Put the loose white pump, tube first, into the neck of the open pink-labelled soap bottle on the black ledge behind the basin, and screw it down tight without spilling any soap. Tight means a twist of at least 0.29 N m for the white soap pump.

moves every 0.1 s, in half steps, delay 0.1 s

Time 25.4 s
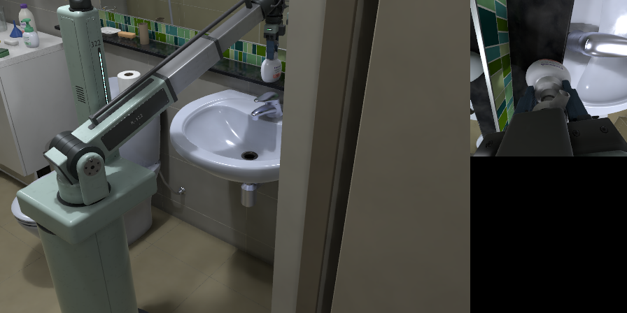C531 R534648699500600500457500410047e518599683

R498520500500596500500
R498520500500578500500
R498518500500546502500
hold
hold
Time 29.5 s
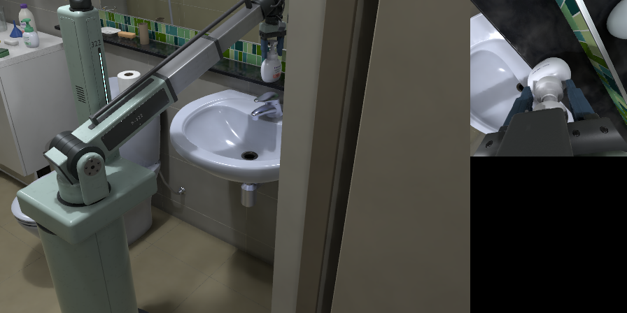C531 R534648699500600500589500546054e518600683

R500500500500500500460
R500500500500500500490
R500500500500500500490
R500500500500500500490
hold
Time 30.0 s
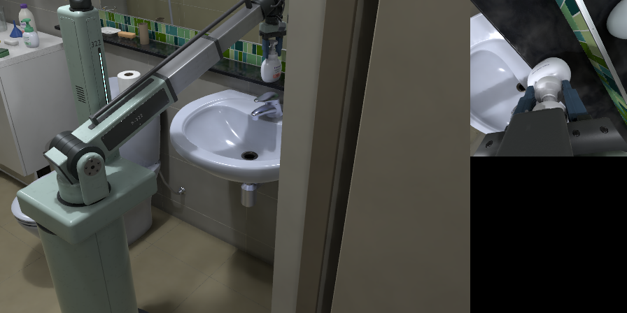C531 R534648699500600500589500546047e518600683

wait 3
R500508500
R500516500500506500500
R500518500500530500500
R500518500500560500500
R500518500500588500500
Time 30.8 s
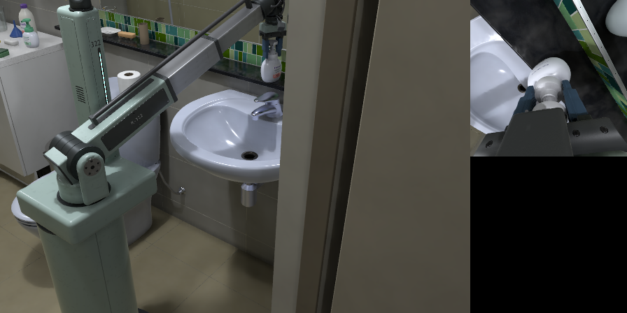C531 R534648699500600500594500534047e518600683

R500518500500608500500
R500518500500618500500
R500518500500620500500
R500518500500594500500
R500518500500566500500
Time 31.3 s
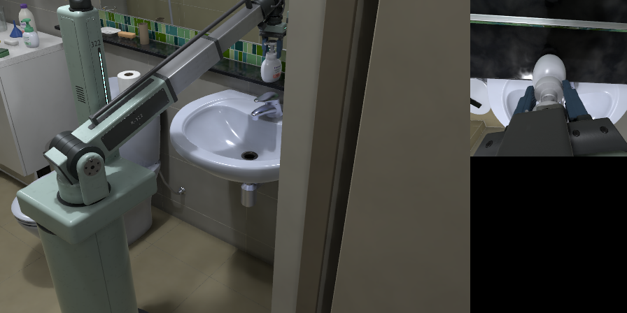C531 R534648699500600500583500445047e518600683

R500518500500546500500
R500518500500540500500
R500518500500538500500
R500518500500540500500
R500518500500540500500
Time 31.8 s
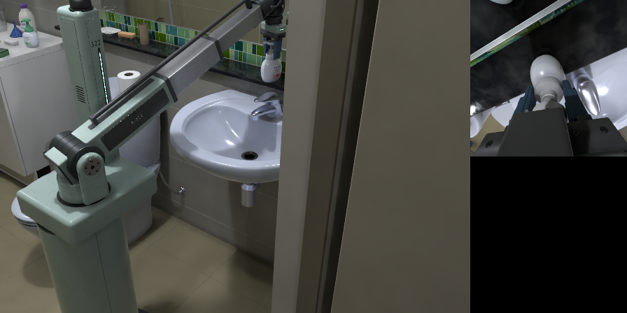C531 R534649699500600500556500417047e518600683

R500518500500538500500
R500518500500540500500
R498518500500540500500
R498518500500540500500
R500518500500538500500
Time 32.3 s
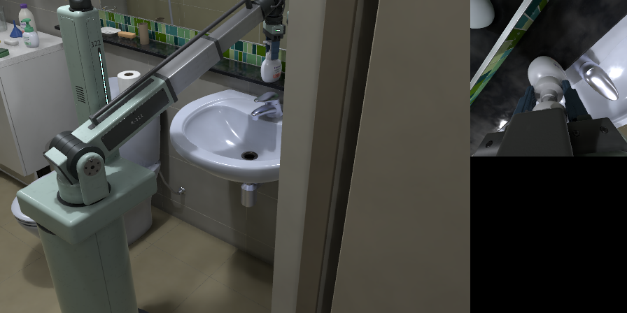C531 R534649699500600500528500404047e518600683

R500518500500544500500
R500518500500570500500
R498518500500596500500
R498518500500588500500
R500518500500562500500
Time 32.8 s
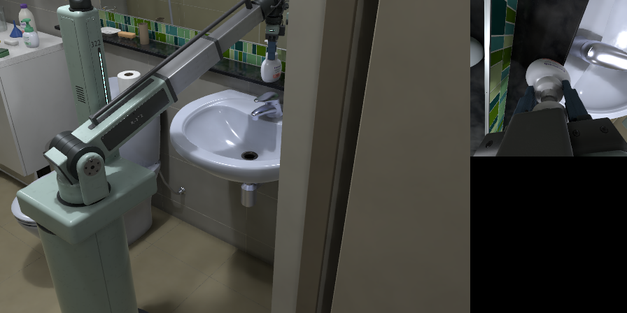C531 R534649699500600500467500406047e518600683

R500518500500544500500
R500518500500540500500
R498518500500540500500
R500518500500540500500
R500518500500546500500
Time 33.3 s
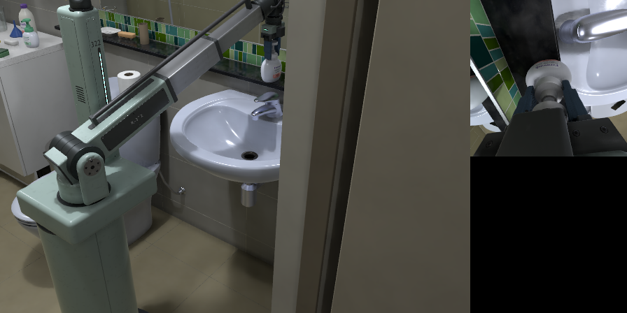C531 R534649699500600500434500425047e518600683

R500518500500560502500
R498518500500556500500
R498518500500530500500
hold
hold
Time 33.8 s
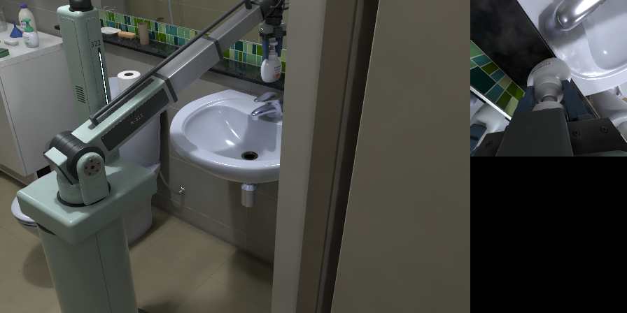C531 R534649699500600500412500453047e518600683

R500510500
R500502500500502500540
R500500500500502500540
R498500500500500500540
R500500500500500500540
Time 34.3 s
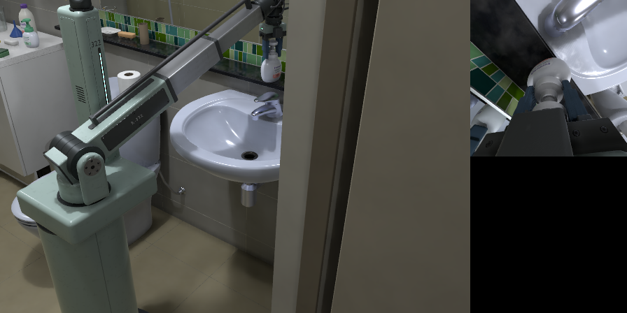C531 R534649699500600500411500454047e518600683

R500500500500500500540
R500500500500500500540
hold
hold
hold
